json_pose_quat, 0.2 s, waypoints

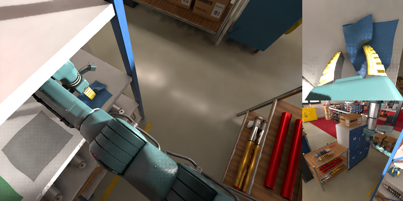R 614 -113 954, 15 -1 -99, -99 2 -15, 55. Base. Camera 229 -48 1491, 18 -31 -93, -86 -51 0
{"arm": {"position": [0.614, -0.113, 0.954], "rotation": [0.049, -0.697, 0.713, -0.057], "gripper": 0.055}, "base": [0.000, 0.000, 0.000]}

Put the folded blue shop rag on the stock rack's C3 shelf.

{"arm": {"position": [0.623, -0.113, 0.951], "rotation": [0.064, -0.695, 0.712, -0.070], "gripper": 0.054}}
